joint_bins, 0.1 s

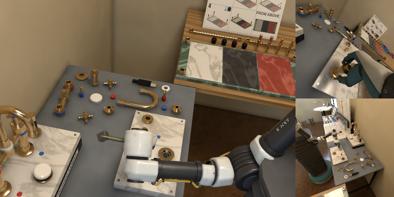R joints 16 -3 84 -41 -107 97, 416 -315 99, 0 0 -100, -27 -96 0, 42, tips 16 18 125, 24 75 126, 6 74 126, -10 42 58, -22 41 53. Torso joints 453. Base. Camera 504 299 938, -12 -72 -69, -99 9 8

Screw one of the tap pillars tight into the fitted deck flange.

128 128 128 128 128 128 132 128 128 128 128 127 128 128 128 128 128 127 129 128 128 129 128 128 128 128
